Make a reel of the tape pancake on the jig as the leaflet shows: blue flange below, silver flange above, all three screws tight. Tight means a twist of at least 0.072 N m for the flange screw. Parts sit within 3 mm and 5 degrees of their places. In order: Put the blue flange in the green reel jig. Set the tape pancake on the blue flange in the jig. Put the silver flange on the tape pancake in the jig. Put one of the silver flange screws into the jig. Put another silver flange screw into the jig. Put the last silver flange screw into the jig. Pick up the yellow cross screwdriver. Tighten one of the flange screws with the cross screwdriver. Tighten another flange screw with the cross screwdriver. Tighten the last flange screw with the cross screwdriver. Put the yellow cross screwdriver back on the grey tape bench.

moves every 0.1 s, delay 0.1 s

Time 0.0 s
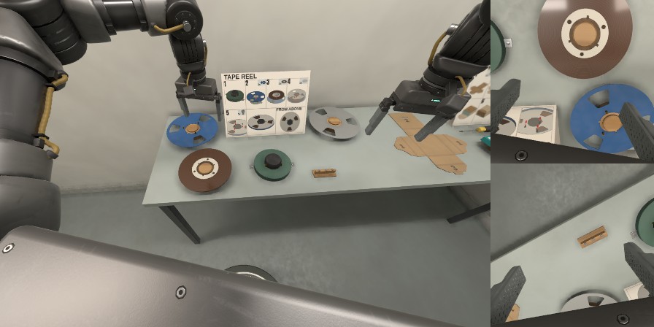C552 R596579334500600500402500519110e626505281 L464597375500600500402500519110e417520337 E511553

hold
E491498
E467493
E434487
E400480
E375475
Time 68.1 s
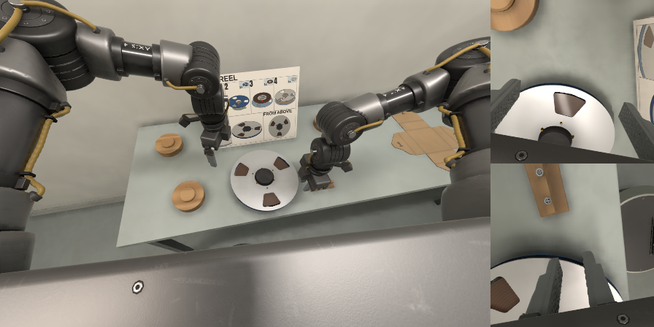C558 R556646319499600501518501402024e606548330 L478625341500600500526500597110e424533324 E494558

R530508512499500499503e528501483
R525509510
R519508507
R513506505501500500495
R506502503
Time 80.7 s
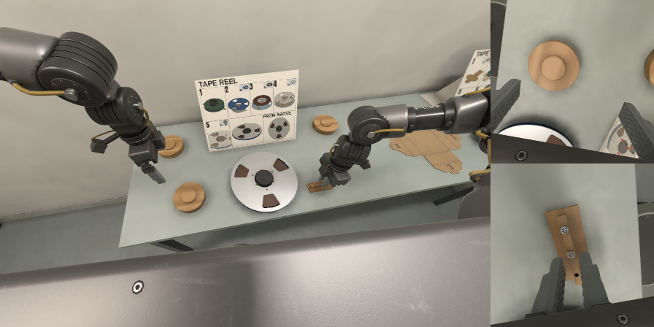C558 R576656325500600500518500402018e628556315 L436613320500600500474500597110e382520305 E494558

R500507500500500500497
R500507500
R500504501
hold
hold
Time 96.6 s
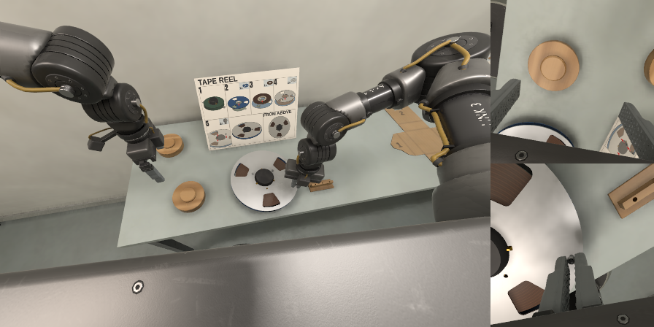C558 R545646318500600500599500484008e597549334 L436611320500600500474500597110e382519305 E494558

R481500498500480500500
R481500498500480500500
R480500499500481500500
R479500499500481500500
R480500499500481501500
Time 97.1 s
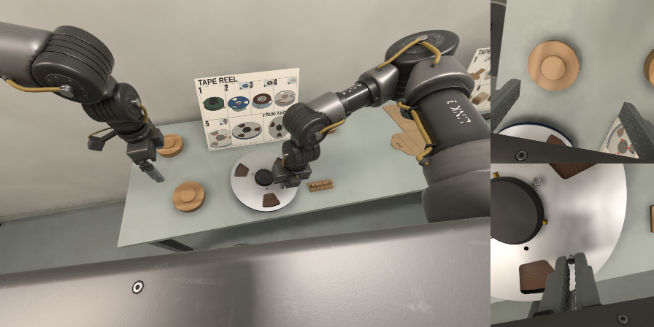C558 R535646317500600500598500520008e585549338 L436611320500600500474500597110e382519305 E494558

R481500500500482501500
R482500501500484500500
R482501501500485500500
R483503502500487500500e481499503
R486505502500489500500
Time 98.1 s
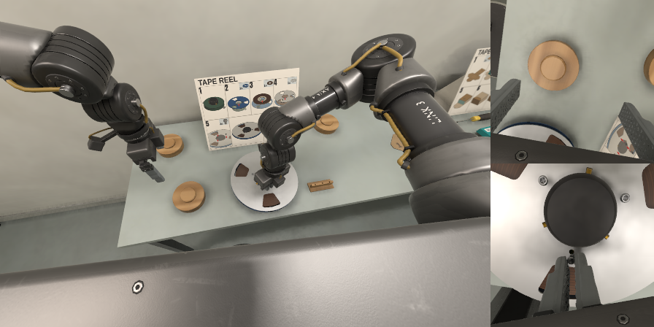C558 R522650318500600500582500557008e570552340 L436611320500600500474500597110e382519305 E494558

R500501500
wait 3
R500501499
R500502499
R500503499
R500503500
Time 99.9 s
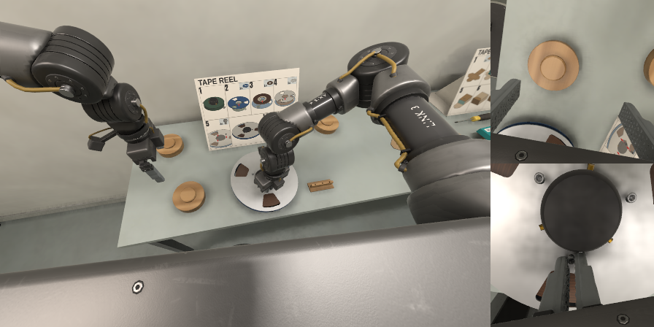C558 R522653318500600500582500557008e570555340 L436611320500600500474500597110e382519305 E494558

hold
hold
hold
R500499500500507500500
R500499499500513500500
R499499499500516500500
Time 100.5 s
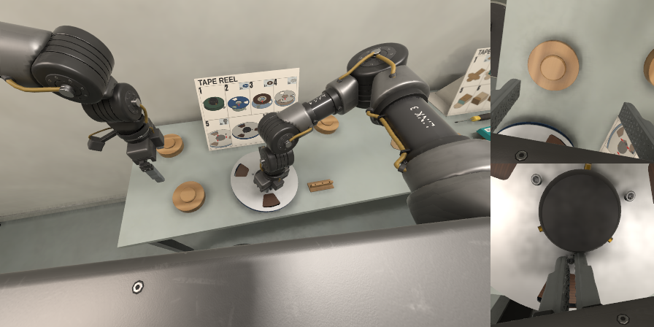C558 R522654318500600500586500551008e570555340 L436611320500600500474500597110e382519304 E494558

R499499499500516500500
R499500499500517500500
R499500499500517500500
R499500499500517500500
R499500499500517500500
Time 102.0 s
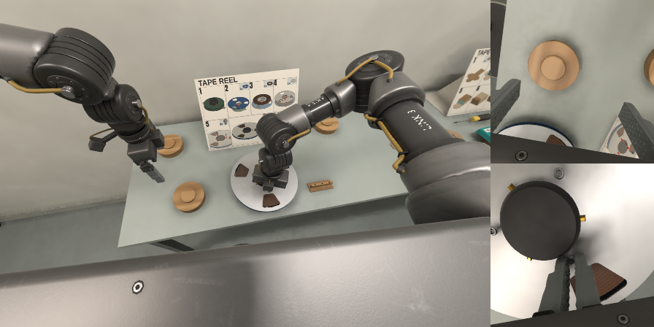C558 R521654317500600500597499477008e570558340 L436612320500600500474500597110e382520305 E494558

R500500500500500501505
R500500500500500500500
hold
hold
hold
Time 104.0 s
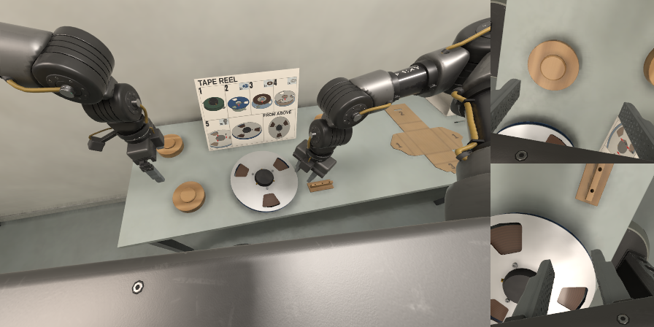C558 R552634322500600500564500424047e605541330 L436611320500600500474500597110e382519305 E494558

R532491506500520500503
R532491507500520500500
R532492508500520499503
R531493508500519499500e526492478
R530493507500519500503e522487478
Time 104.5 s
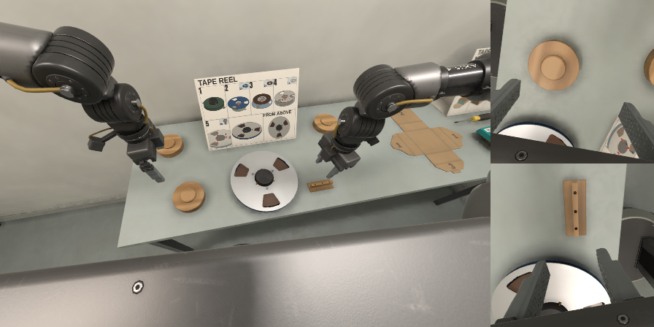C558 R569629326500600500533500406053e623538319 L436611320500600500474500597110e382519305 E494558

R530494507500520500500
R529495507500519500500
R526497506500518500500
R522498505500515500503
R519499504500513499500
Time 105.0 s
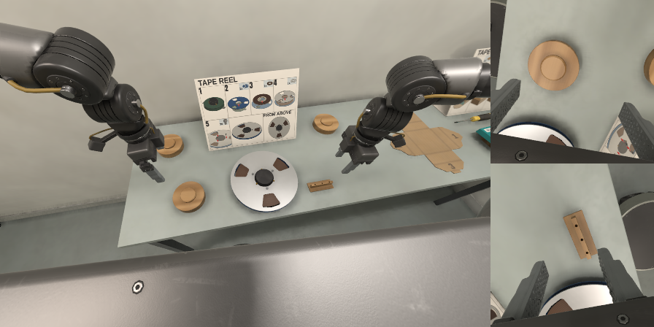C558 R583627330499600500500500400059e634536308 L436612320500600500474500597110e382519305 E494558

R516499504500511499500
R511499503500508500500e505498493
R507500502500505500500
R504500501
R501500500500501500500
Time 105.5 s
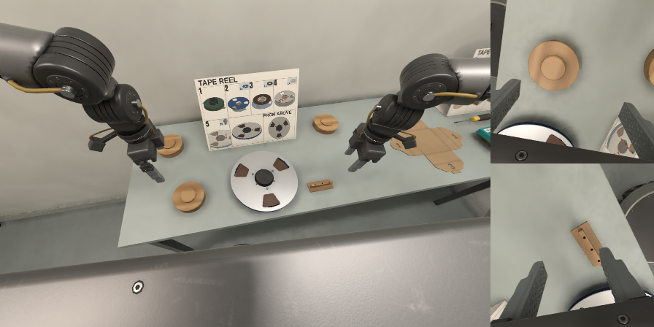C558 R590627331500600500485500401059e638536303 L436612320500600500474500597110e382519305 E494558

hold
hold
R500499500
R500495500 L500495500
R500488500e499488500 L500488500e501488499
R500480500e499480500 L500479500e501479499
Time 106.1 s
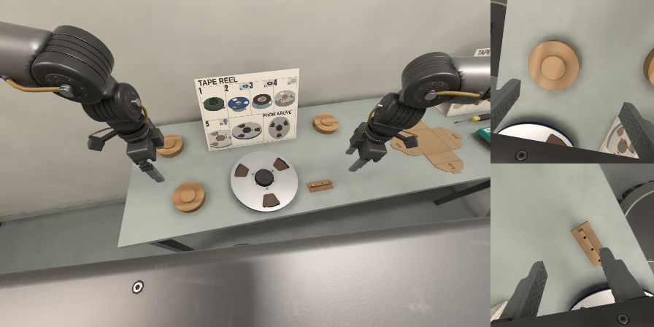C558 R590626331500600500484500401059e639536302 L436611320500600500474500597110e382519304 E494558

R500474500e500476500 L500475499e501475500
R500474500e500477500 L500475499e500476500
R500476500e500476500 L500476500e500477500
R500478500e499477501 L500477500e500478500
R500478500e499478501 L500478500e500478500
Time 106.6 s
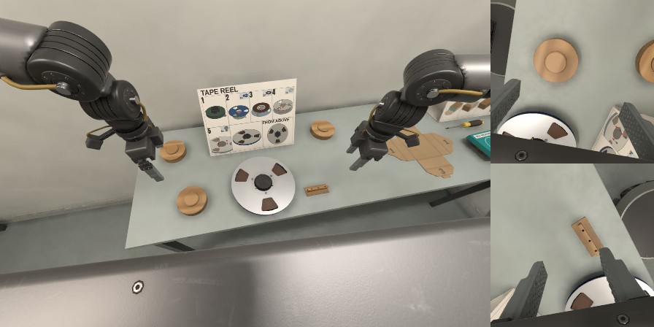C558 R590625331500600500484500401059e639536302 L437610320500600500474500597110e382519304 E494558

R500482500e499480501 L500482500e501481502
R500489499e499486502 L499490500e501487502
hold
R500500500 L500500500
hold
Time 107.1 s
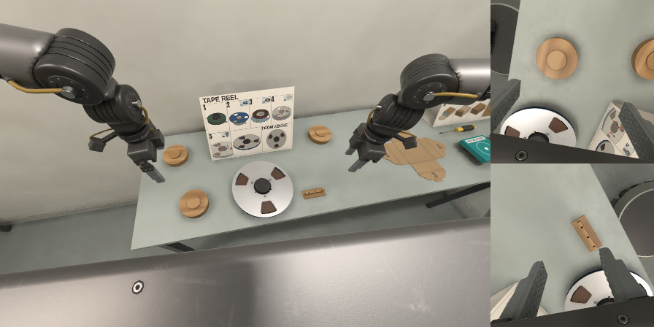C558 R590627331500600500484500401059e639536303 L436612320500600500474500597110e382519305 E494558

hold
hold
B500500498
B500500493
B500500485
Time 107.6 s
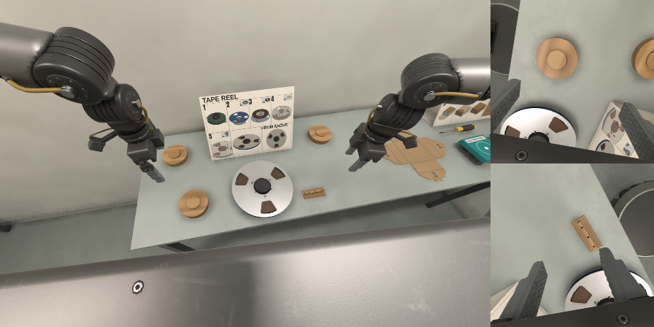C558 R590626331500600500484500401059e639536303 L436612320500600500474500597110e382519305 E494558

B500500477
B500500469
R502500499 L502499500 B500500462
B500500455
B500500448
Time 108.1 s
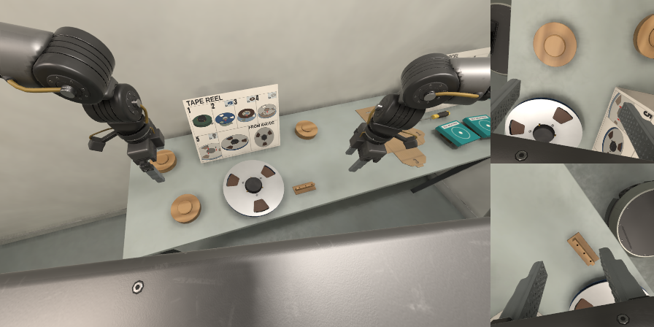C558 R590626331500600500484500401059e638536305 L437612320500600500474500597110e381519303 E494558

B500500443
B500500438
R501500499 B500500432
L501500500 B500500426
B500500422
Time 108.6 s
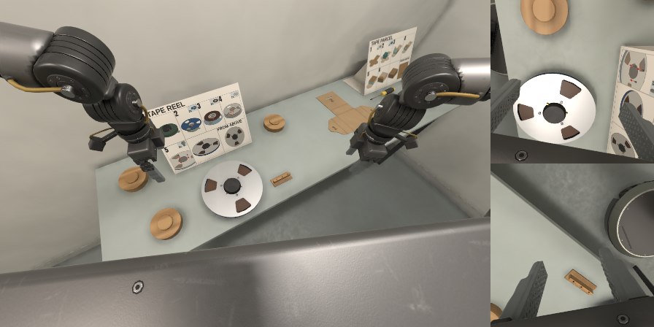C558 R591626331500600500484500401059e637536306 L437612320500600500474500597110e380519301 E494558

B500500419
B500500417
B500500416
B500500413
B500500413
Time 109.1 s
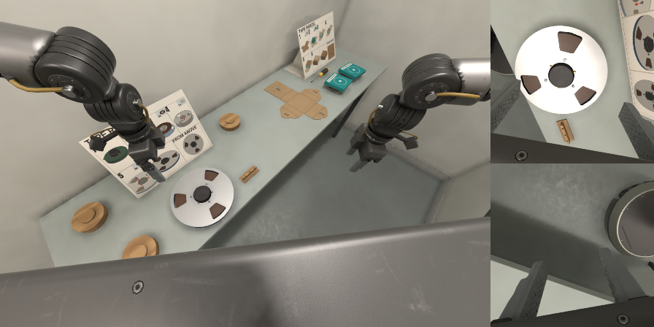C558 R591627331500600500484500401059e636536306 L437612321500600500474500597110e380519301 E494558

B500500412
B499500412
B499500413
B500500416
B500500417
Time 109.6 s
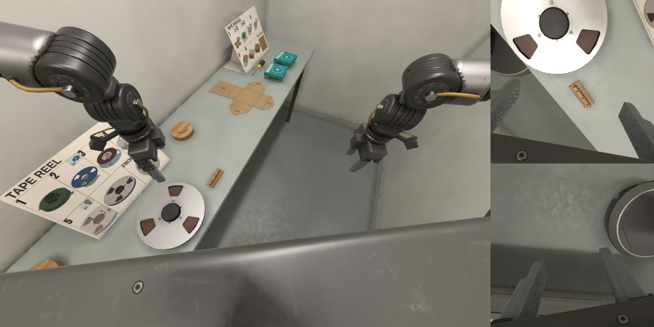C558 R591627331500600500484500401059e636536306 L437612321500600500474500597110e380519301 E494558

B500500421
B500500426
B500500431
B500500434
B500500441
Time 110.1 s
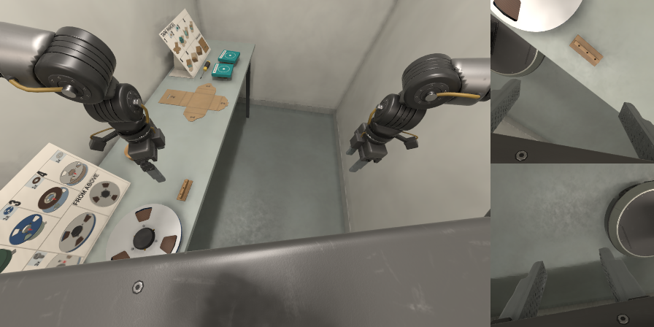C558 R591627331500600500484500401059e637536305 L437612321500600500474500597110e381519302 E494558

B500500447
B500500453
L498500499 B500500459
R499500500 B500500467
B500500474
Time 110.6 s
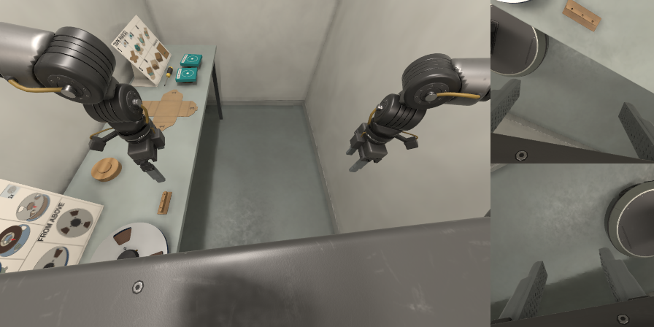C558 R591627331500600500484500401059e638536303 L437612320500600500474500597110e381519303 E494558

R498499501 B500500482
B500500490
L499500500
B504500499
B510500500
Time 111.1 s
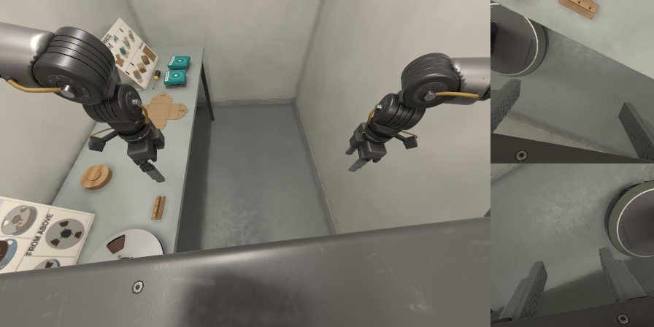C558 R590626331500600500484500401059e639536302 L437612320500600500474500597110e382519305 E494558

B517500501
B524500501
B530500501
B535500501
B540500501
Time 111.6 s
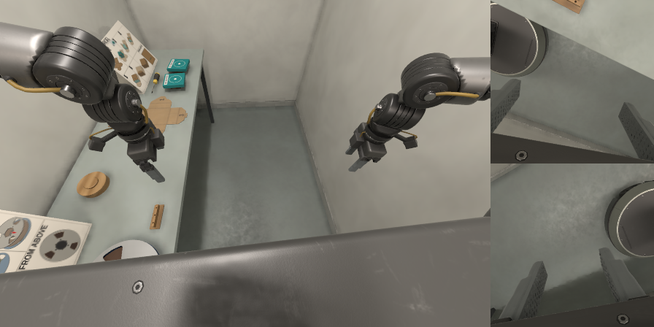C558 R590626331500600500484500401059e639536301 L437611320500600500474500597110e382519303 E494558

B547500501
B552500500
B556500500
B560500500
B564500500
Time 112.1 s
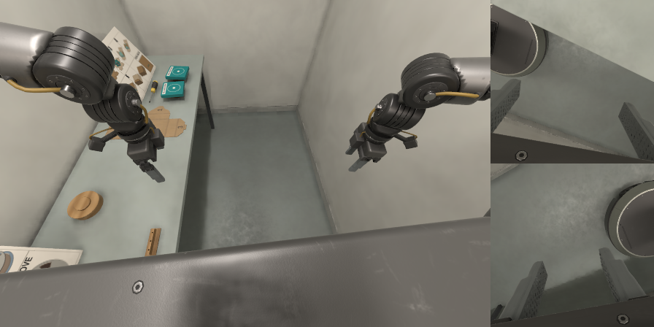C558 R590626331500600500484500401059e639536299 L437611320500600500474500597110e383519302 E494558

B567500500
B571500500
B572500501
B575500500
B575500500
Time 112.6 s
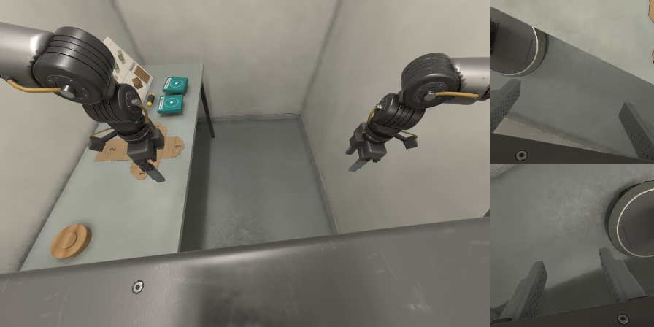C558 R590626331500600500484500401059e639536299 L437611320500600500474500597110e383519301 E494558

B577500500
B577500501
B576500500
B576500500
B574500500
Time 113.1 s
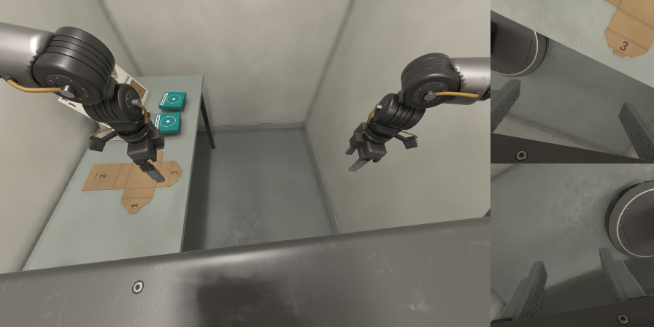C558 R590626331500600500484500401059e639536298 L437612320500600500474500597110e383519301 E494558

B573500500
B571500500
B568500500
B564500500
B560500500
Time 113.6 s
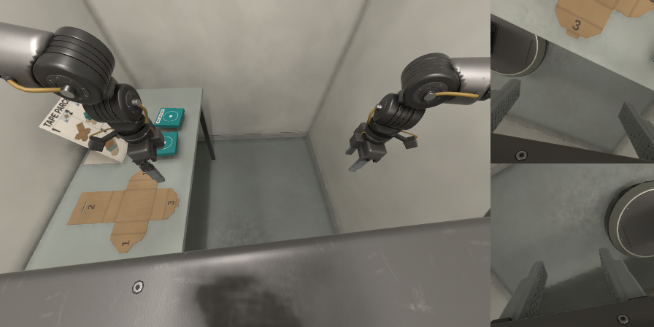C558 R590627331500600500484500401059e639536298 L437612320500600500474500597110e383519301 E494558

B557500501
B551500501
B547500500
B540500500
B536500500
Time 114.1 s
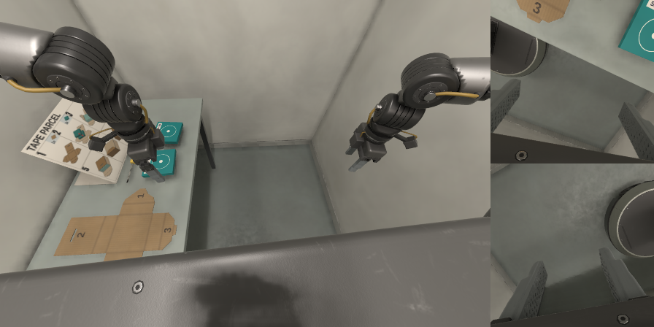C558 R590627331500600500484500401059e639536300 L437612320500600500474500597110e383519302 E494558

B530500500
B524500500
B517500500
B510500500
hold
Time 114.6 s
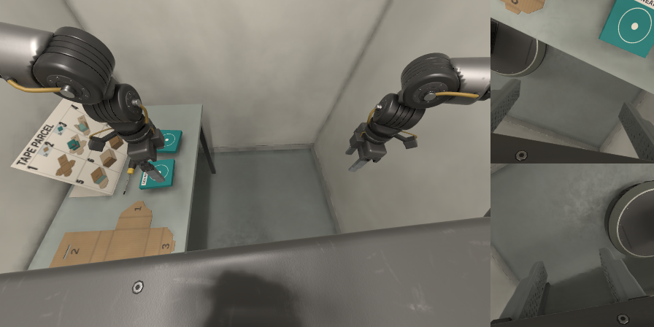C558 R590627331500600500484500401059e639536301 L437612320500600500474500597110e382519303 E494558

B501500503
B500500508
B500500515
B500500522
R498500501 L498501500 B500500528
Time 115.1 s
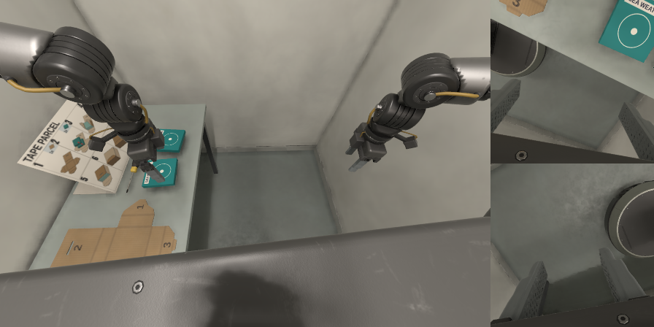C558 R590626331500600500484500401059e639536301 L436611320500600500474500597110e383519306 E494558

B500500535
B500500541
R499499500 L499499499 B500500546
B500500551
B500500557
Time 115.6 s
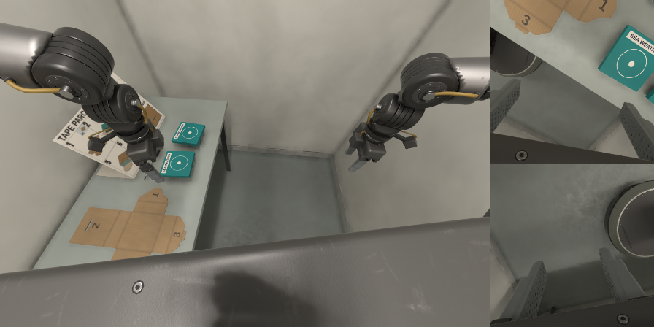C558 R590626332500600500484500401059e640536300 L436611320500600500474500597110e384519307 E494558

B500500562
B500500567
L499500499 B500500571
B500500574
R499500500 B500500579
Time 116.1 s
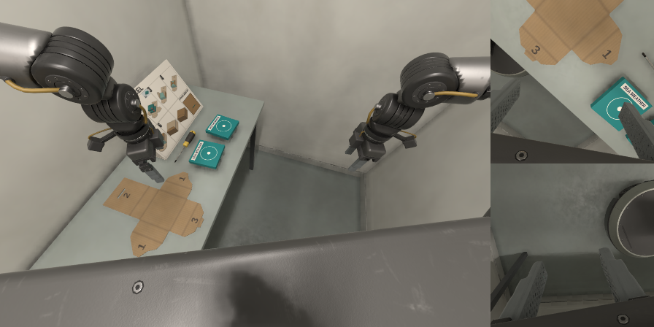C558 R590626332500600500484500401059e641536299 L436611320500600500474500597110e384519308 E494558

R499500500 B500500581
B500500583
B500500586
L499500499 B500500586
B500500589
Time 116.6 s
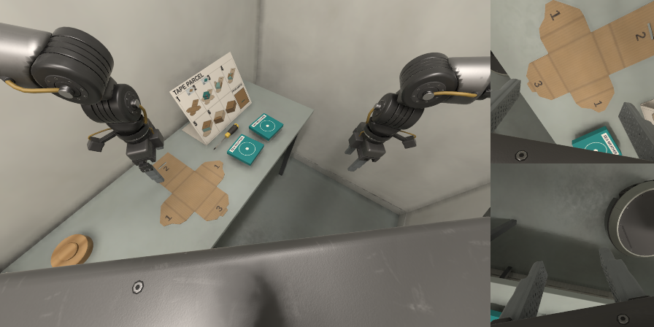C558 R590627332500600500484500401059e641536298 L436612320500600500474500597110e385519308 E494558

B500500589
B500500591
B500500589
B500500589
B500500588
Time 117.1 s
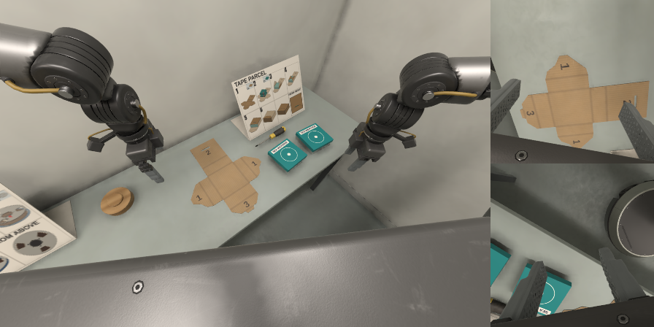C558 R590627332500600500484500401059e641536298 L436612320500600500474500597110e384519308 E494558

B500500585
B500500584
B500500581
B500500577
B500500574
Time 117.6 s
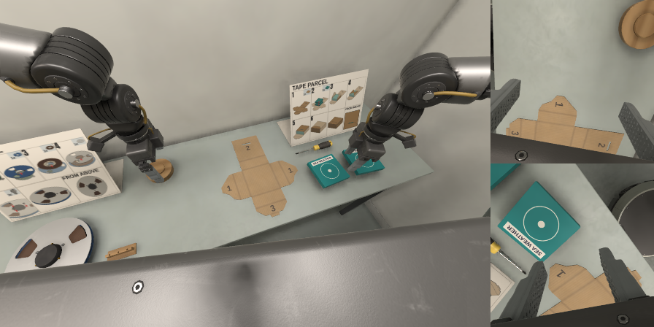C558 R590626332500600500484500401059e641536299 L436612320500600500474500597110e384519307 E494558

B500500571
B500500565
B500500560
R501500499 B500500556
L501499500 B500500552
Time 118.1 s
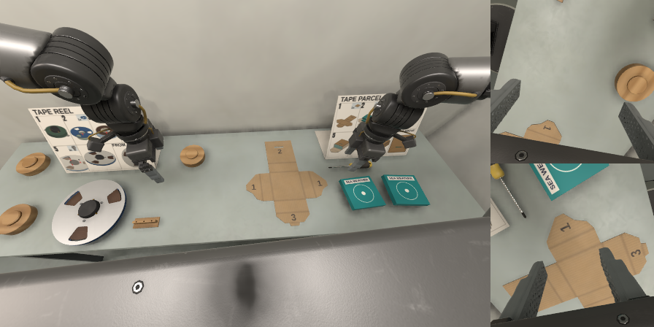C558 R590626332500600500484500401059e640536300 L436612320500600500474500597110e384519307 E494558

B500500545
L501500500 B500500540
B500500533
L501500500 B500500527
R501500499 B500500521
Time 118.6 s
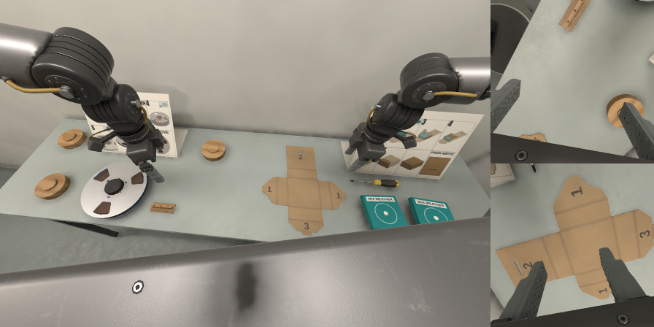C558 R590626331500600500484500401059e639536301 L436612320500600500474500597110e383519305 E494558

B500500515
R501500499 L501499500 B500500508
hold
R501500500 L501500500
hold
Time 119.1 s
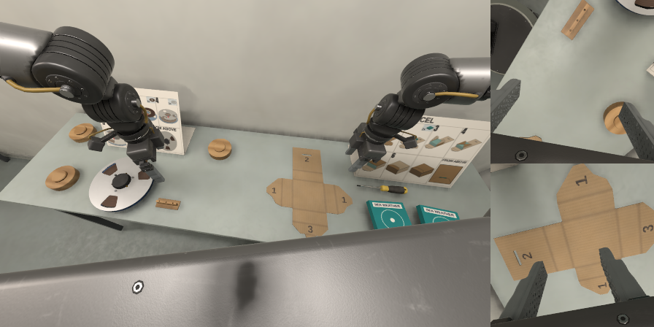C558 R590626331500600500484500401059e639536302 L436611320500600500474500597110e382519305 E494558

hold
hold
hold
E486497
E458490
E423482
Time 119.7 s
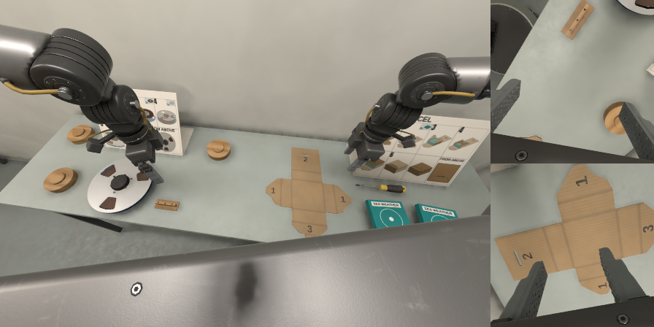C557 R588627333500600500487500401059e637536306 L434612319500600500472500596110e381519302 E493558

E392475
E371470
E365469
E373471
E398477
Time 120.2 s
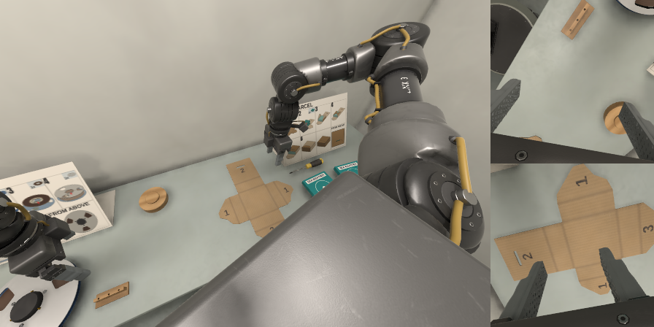C550 R518629363500600500543500410059e575538367 L398614267500600500424500565110e363522223 E459550

E433485
hold
hold
hold
hold
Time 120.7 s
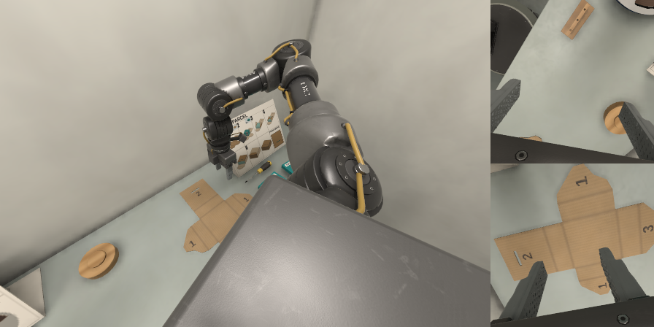C546 R479630362500600500568500427059e532540382 L392615235500600500408500539110e371523182 E442546

hold
hold
R505500505
R510500511
R518501519
R524502526500500500503
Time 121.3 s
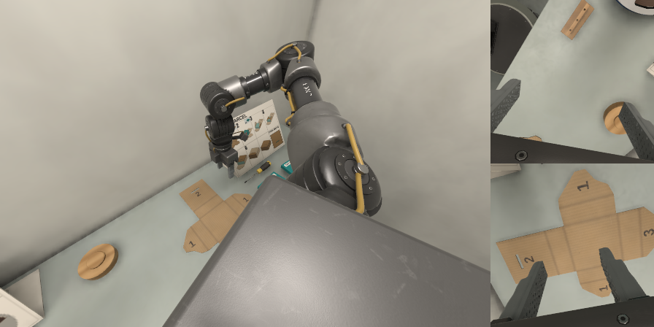C546 R481630365500600500568500427059e535540383 L393615234500600500408500539110e372523182 E442546

R530504533
R533507536
R535510537500500500495
R534513537501500500493
R532515537
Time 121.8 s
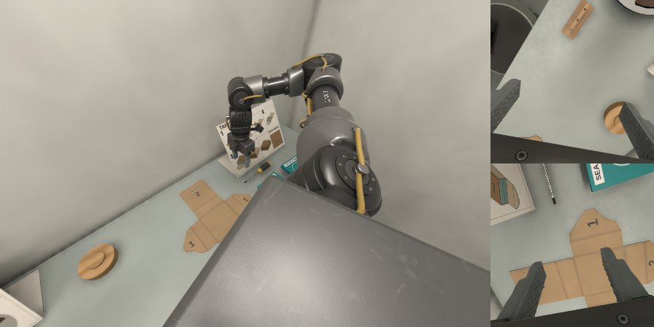C546 R498634383500600499568499427062e553546380 L392615234500600500408500539110e371523182 E442546

R530518535501500500497
R527520532
R525521530
R522522527
R521524525
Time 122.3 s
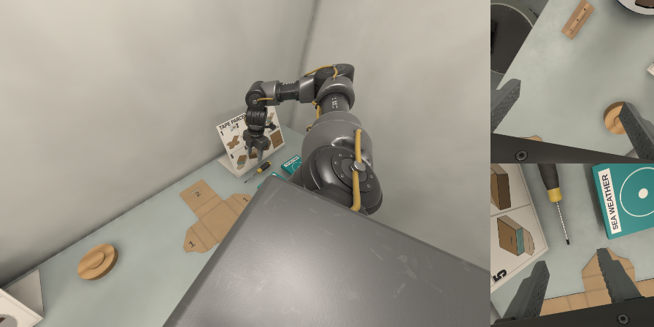C546 R512644400500600499568500427054e563552377 L392615234500600500408500539110e371523182 E442546

R518524523500500500503
R515526522
R512531519
R511535516501500500496
R508534511e488515503
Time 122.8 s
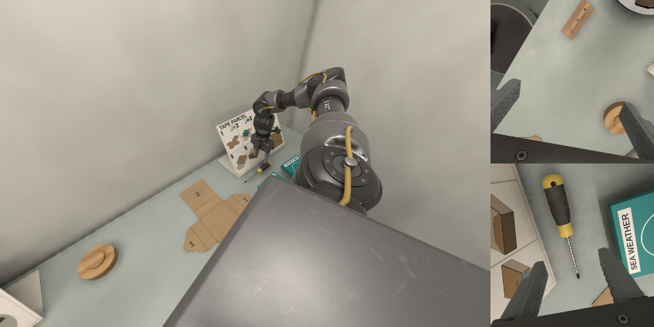C546 R521659411500600499568499427057e561555378 L392615234500600500408500539110e371523182 E442546

R506530507
R504524505
R502516504
R500508502
hold
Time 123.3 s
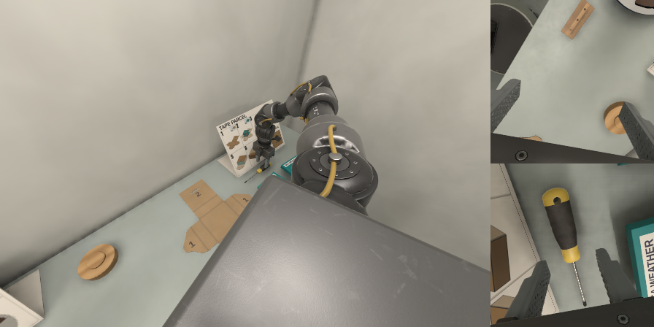C546 R523672415500600499568500427052e555562380 L392616234500600500408500539110e371523182 E442546

hold
hold
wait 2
R499499500
hold
hold
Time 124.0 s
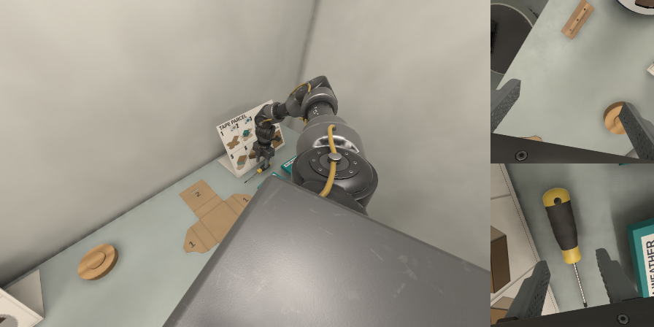C546 R523672415500600500568500427052e555562380 L392616234500600500408500539110e371523182 E442546

hold
R499504499500500500503
R497508499500500500496
R496512499
R495515498500500500491
R496517498
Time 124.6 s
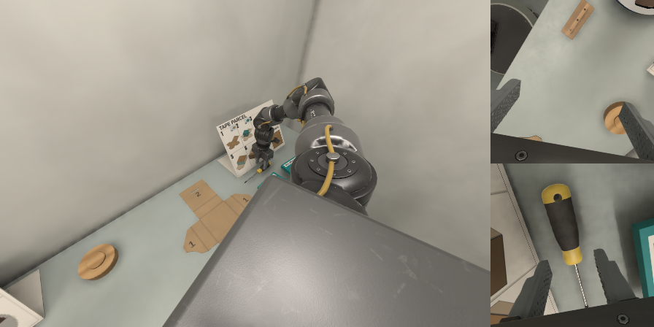C546 R522676415500600500568500427046e552563380 L392616234500600500408500539110e371523182 E442546

R497517499
R499517499
R500516500
R501514500
R500510500
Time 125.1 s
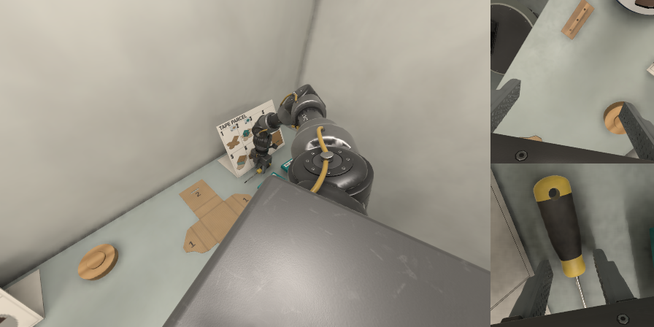C546 R521684414500600499568500427046e547569380 L392616234500600500408500539110e371523182 E442546

R499505499
hold
hold
R501499500500500500460
R500500500500500500460
R500500500500500500460
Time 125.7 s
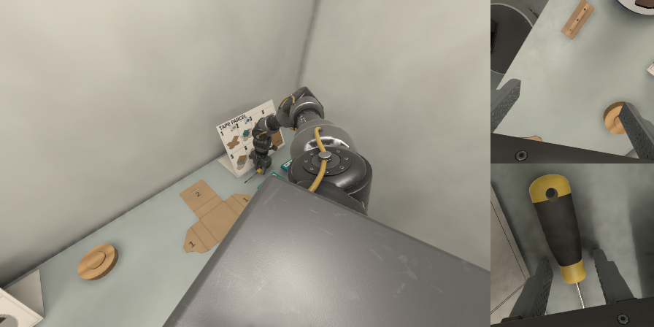C546 R521686414500600500568500427046e546570380 L392616234500600500408500539110e371523182 E442546

R500500500500500500460
hold
hold
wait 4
R500495500
R500490500
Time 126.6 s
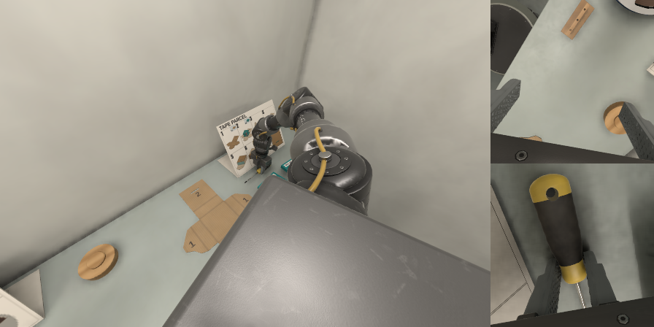C546 R521686414500600500568500427027e546570380 L392616234500600500408500539110e371523182 E442546

R500485500
R500483500
R500481500
R499481499
R500483500
